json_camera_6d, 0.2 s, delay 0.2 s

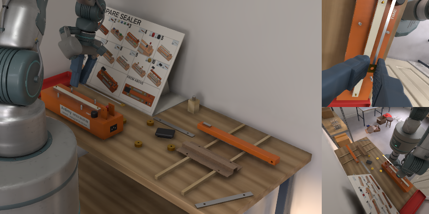R -278 -80 1753, -23 93 28, -64 7 -77, 11. Base. Camera 895, 4 -88 -47
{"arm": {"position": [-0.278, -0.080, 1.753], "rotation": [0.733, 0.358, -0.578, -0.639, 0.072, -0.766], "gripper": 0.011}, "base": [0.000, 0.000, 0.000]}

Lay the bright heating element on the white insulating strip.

{"arm": {"position": [-0.329, -0.098, 1.800], "rotation": [0.732, 0.364, -0.576, -0.639, 0.072, -0.766], "gripper": 0.009}, "base": [0.000, 0.000, 0.000]}
